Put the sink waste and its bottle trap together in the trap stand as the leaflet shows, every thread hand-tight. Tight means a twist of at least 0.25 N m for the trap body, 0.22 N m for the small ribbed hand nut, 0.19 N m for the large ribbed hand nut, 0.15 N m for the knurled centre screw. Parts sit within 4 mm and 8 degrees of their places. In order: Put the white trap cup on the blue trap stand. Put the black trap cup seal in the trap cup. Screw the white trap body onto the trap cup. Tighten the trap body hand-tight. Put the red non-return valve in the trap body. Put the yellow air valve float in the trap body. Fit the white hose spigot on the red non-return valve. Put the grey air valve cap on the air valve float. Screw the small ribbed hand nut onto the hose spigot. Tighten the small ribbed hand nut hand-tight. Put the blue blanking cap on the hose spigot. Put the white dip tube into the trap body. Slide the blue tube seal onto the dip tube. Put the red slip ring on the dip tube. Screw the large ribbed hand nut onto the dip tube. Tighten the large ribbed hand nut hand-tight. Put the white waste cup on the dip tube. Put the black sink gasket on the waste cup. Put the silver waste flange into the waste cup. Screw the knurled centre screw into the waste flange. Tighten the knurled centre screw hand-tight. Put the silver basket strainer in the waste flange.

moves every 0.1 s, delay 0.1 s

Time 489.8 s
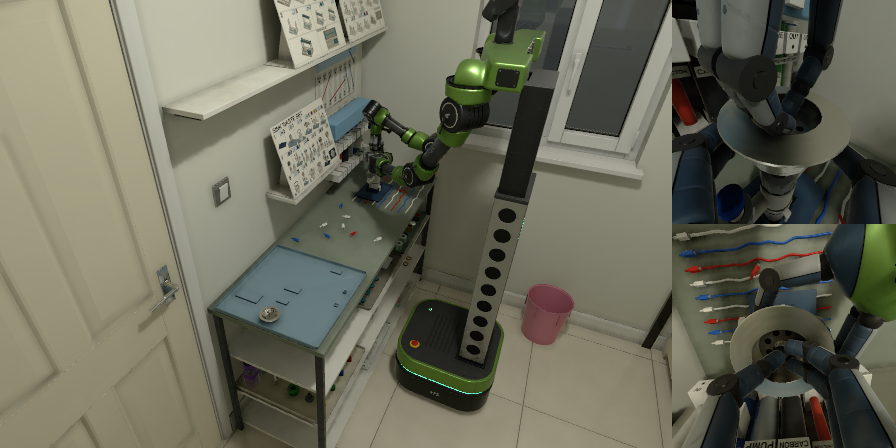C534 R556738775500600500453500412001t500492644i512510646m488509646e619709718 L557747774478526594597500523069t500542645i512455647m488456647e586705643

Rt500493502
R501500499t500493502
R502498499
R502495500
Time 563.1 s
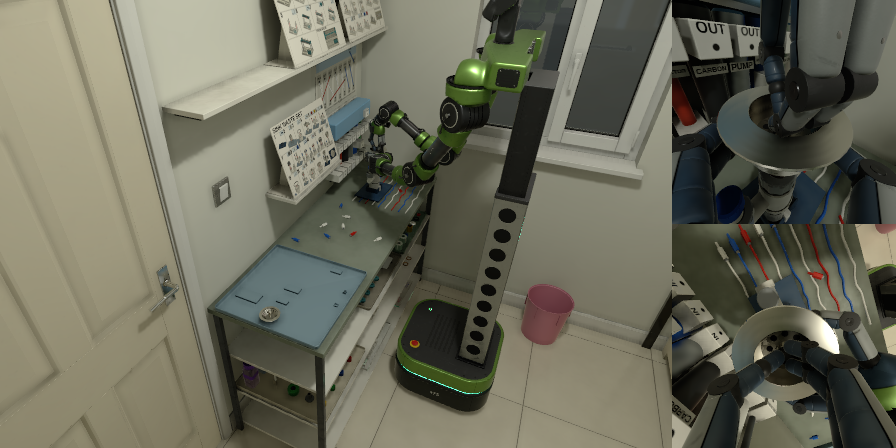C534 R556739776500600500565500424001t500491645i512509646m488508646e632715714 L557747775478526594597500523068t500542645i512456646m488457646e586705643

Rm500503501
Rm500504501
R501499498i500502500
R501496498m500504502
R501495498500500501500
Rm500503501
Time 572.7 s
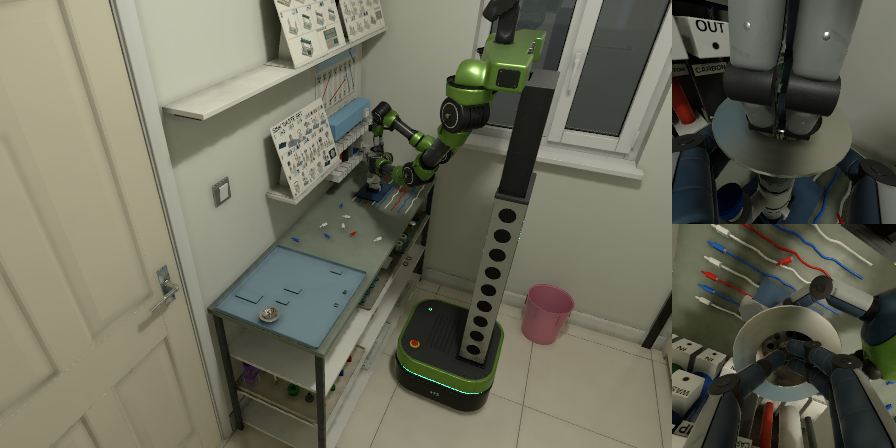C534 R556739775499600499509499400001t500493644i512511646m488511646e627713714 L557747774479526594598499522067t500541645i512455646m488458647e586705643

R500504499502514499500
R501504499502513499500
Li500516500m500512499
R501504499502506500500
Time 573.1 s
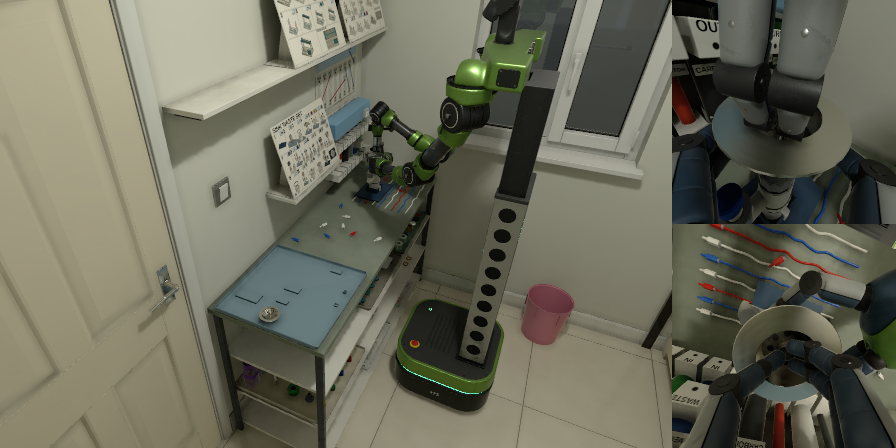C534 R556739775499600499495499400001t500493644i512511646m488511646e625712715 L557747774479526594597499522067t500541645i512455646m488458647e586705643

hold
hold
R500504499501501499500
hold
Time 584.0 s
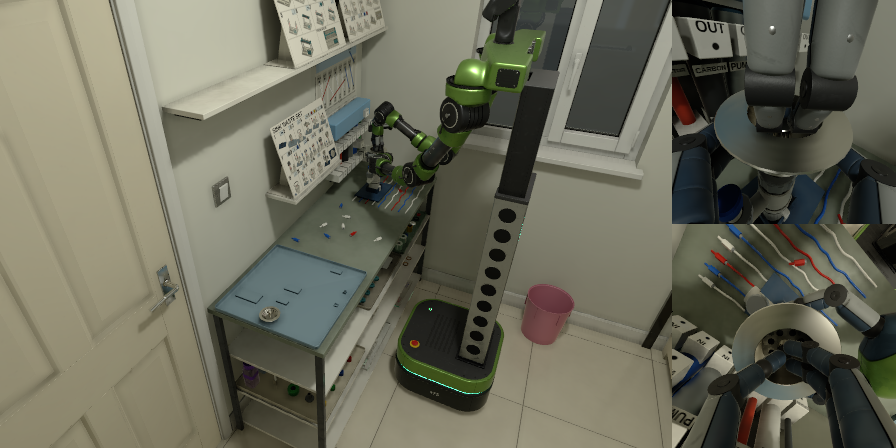C534 R556739775499600500531500405000t500493644i512508645m488508646e629714714 L557747774478526594597500523067t500542645i512456647m488459647e586705643

R500499499500500500500
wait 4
Rt500501500i500501501m500499499
Rt500497501i500502501m500501500
Rt500494501i500503501m500504500
hold
Rt500496501i500504502m500504501
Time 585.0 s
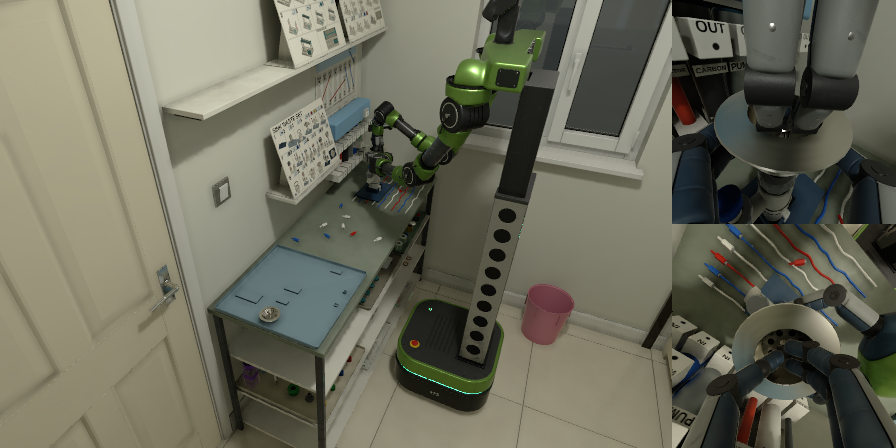C534 R556739775499600500531500405002t500490645i512509645m488508646e629714714 L557747775478526594597500523067t500542645i512456647m488459647e586705643

Rm500504501
R501497498m500504501
R502495497i500504501m500504501
R502495497i500504501
Ri500501500
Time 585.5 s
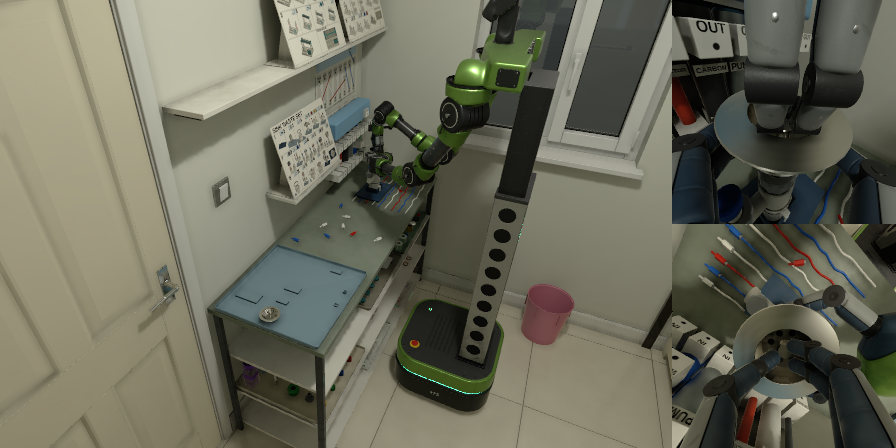C534 R556738775499600499531500405008t500487645i512512647m488512646e629714714 L557747774478526594597499523067t500542645i512456647m488459647e586705643

Ri500499500m500500501
Rm500499500
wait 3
R500500500500500499500
R500502500
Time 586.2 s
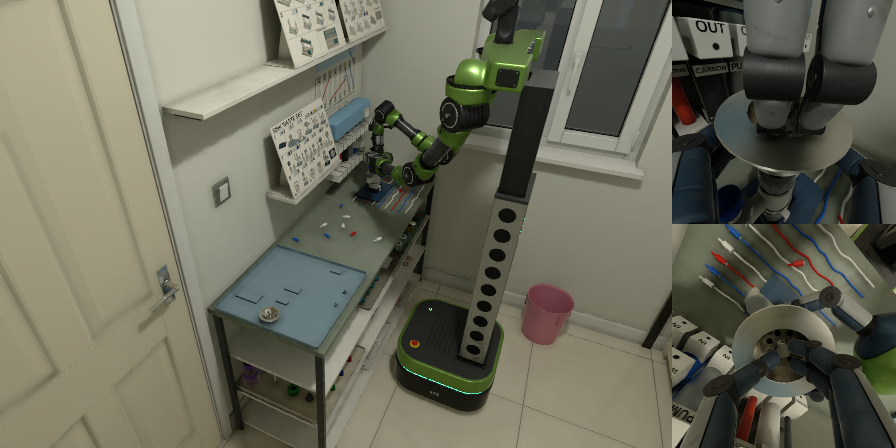C534 R556738775499600499531500405008t500487646i512512647m488512647e629714714 L557747775478526594597499523067t500542645i512456647m488459647e586705643

R500503500
R500504499
R501504499
R501504498
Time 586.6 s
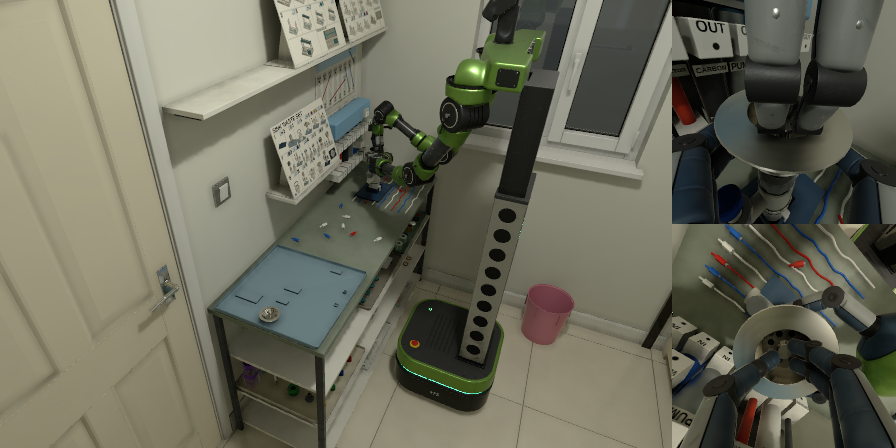C534 R556739775500600499531499405008t500487646i512512647m488512647e629714714 L557747774478526594597499523067t500542645i512456647m488459647e586705643

R501505498
R501505498
R501505498501500500500
Ri500501500
hold
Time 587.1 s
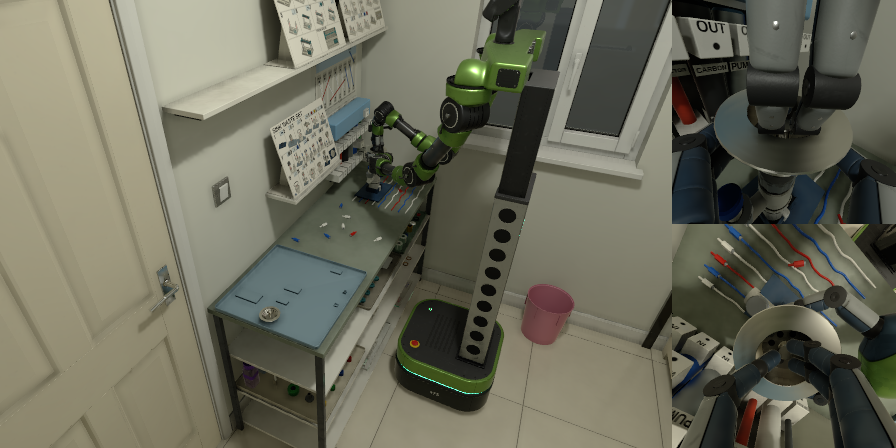C534 R556739775500600499531499405006t500488645i512511647m488511646e629714714 L557747774478526594597499523067t500542645i512456647m488459647e586705643

hold
R501505499t500499500
R501506499i500501500
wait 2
Rt500503500
hold
Rt500504500
Rt500504500
Rt500504500
Rt500504498i500496499m500496499
Rt500513492i500488495m500488495
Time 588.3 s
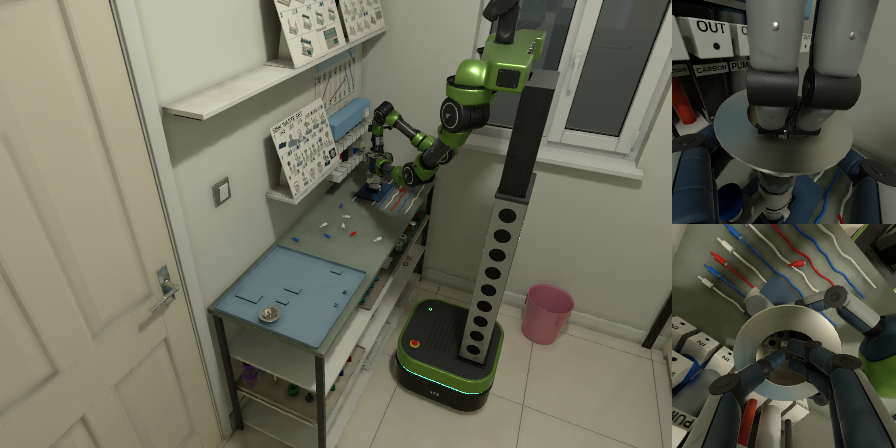C534 R556739775500600499531499405001t500493645i512512646m488511646e629714714 L557747774478526594597499523067t500542645i512456647m488459647e586705643

Rt500522485i500480490m500480490
Rt500525483i500478489m500478489
Rt500521487i500480490m500480490
Rt500509495i500488495m500488495
Rt500510495i500487495m500487495
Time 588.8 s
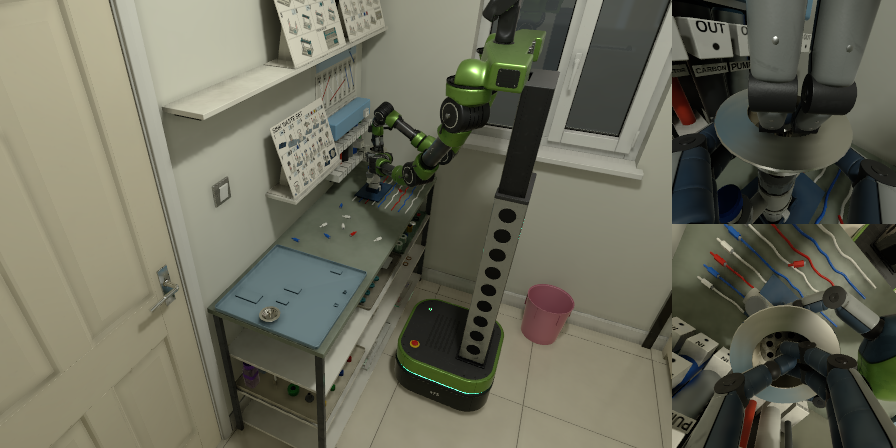C534 R556740775500600499531499405000t500504638i512504643m488504643e629714714 L557747775478526594597499523067t500542645i512456647m488459647e586705644

Rt500511494i500487494m500487494
Rt500512492i500486493m500486493
R500499499t500513492i500485493m500485493 L500499499500500500500
Rt500514491i500485492m500485492
Rt500513491
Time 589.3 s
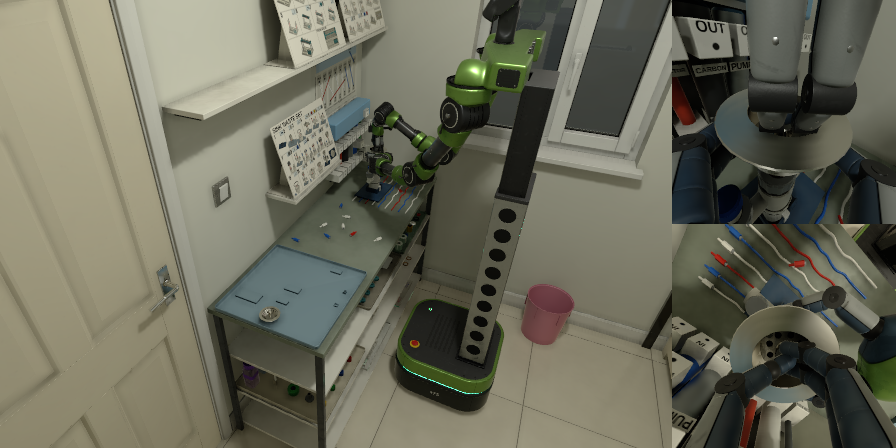C534 R556740775500600500531500405000t500504638i512504643m488504643e629714714 L557747775478526594597499523067t500542645i512456647m488459647e586705644

hold
Rm500486493
Rt500511491i500487493m500487493
R501498499t500506495i500492496m500492496
R500497499t500501499i500496499m500496499
R500495499499495500500t500495502i500501501m500501501
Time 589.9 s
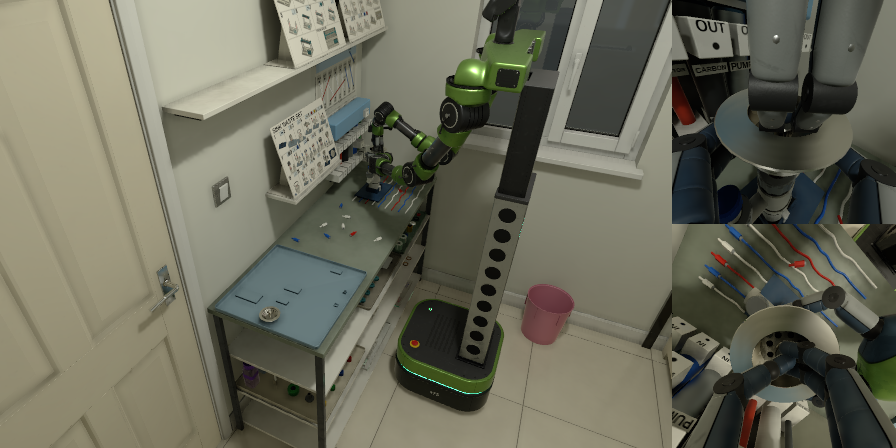C534 R556739775500600500531500405000t500503638i512504643m488503643e629714714 L557747775478527594597499523067t500542645i512456647m488459647e586705643

R500494499498488499500t500485506i500508504m500508504
R501494499497481499500t500490505i500502503m500503503
R501494499497478499500t500491505m500502503
R501495499498482499500t500496502m500498501
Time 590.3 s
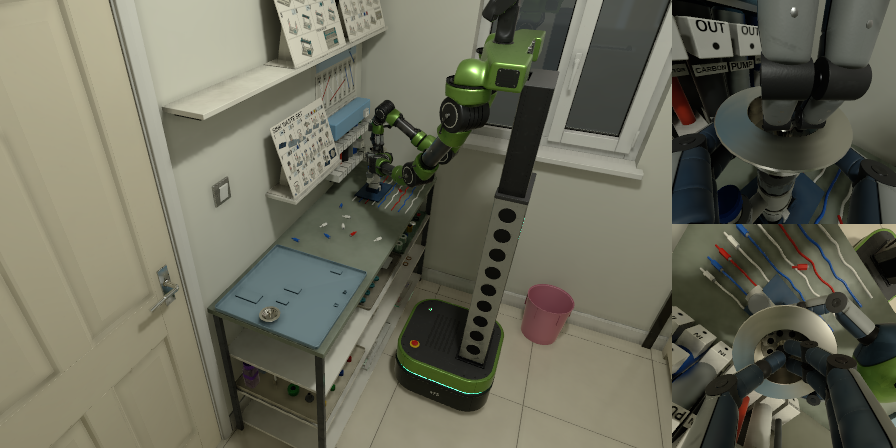C534 R556738775501600498543497410000t500492643i512508647m488508647e629714714 L557747775478527594597499523067t500542645i512456647m488459647e586705643

R501496499499489500500t500499501i500498500
Rt500500501m500498500
R500499499t500498500i500498499m500498499
R500499499500499500500t500509495i500489495m500489495
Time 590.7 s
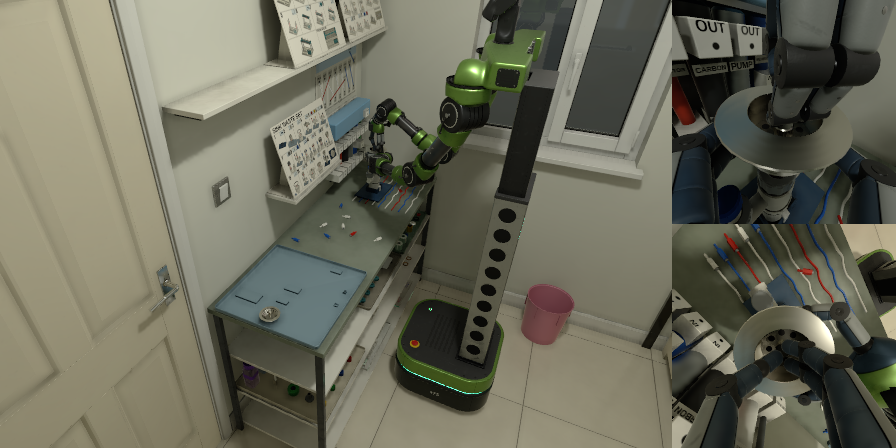C534 R556737776502600497554496416000t500490645i512506647m488506648e629714715 L557747775478527594597499523067t500542645i512456647m488459647e586705643

Rt500520488i500481490m500481490
Rt500525484i500478487m500478487
Rt500519488i500484490m500484490
Rt500513492i500489493m500489493
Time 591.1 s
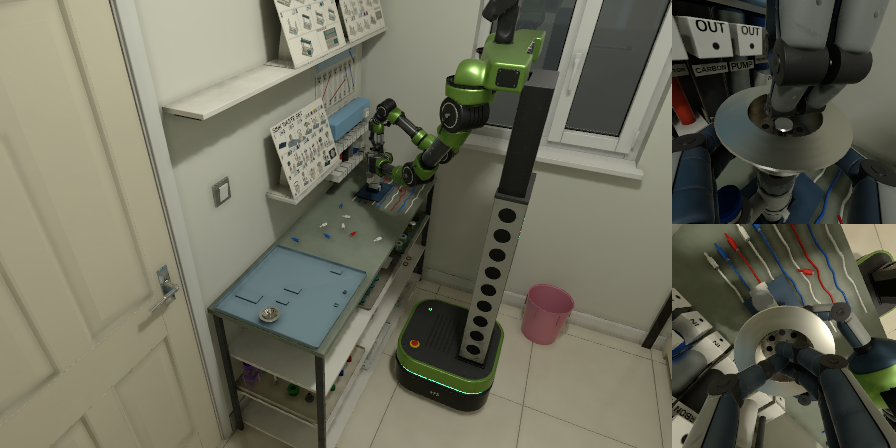C534 R556737776502600496555496416000t500498640i512498644m488498644e629714715 L557747775478527594597499523067t500542645i512456647m488459647e586705643

Rt500502499i500501499m500501499
Rt500492504i500511503m500511503
Rt500489505i500513504m500513504
Ri500511503m500511503
Ri500506502
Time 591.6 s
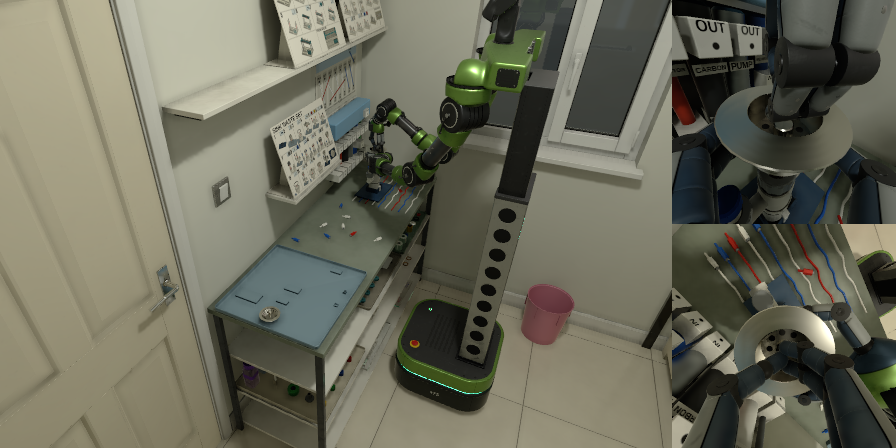C534 R556737776502600496555496416000t500493642i512506646m488506646e629714715 L557747775478527594597499523067t500542645i512456647m488459647e586705643

Rt500498501i500502500m500502500
hold
Rm500499500
Rt500501500i500499500m500499500
hold
R500500498
R500501498
R500502498
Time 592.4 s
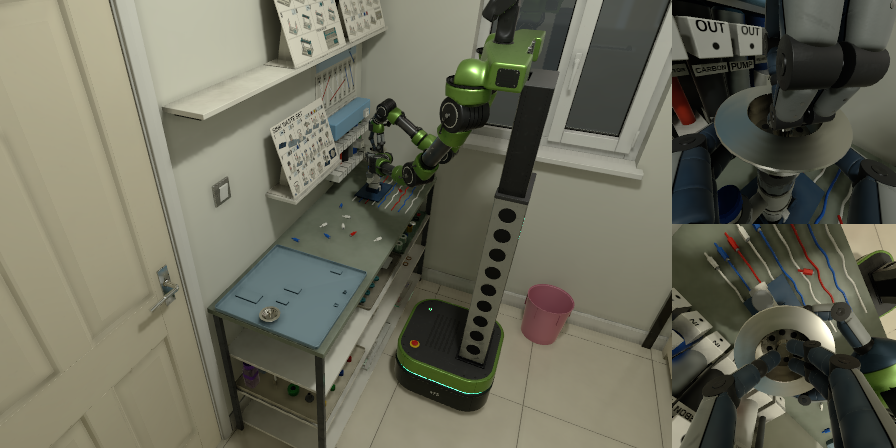C534 R556737776502600496555496416006t500488645i512511647m488511647e629714715 L557747775478527594597499523067t500542645i512456647m488459647e586705643

R500503498
R500503498
R500504498
R501504498
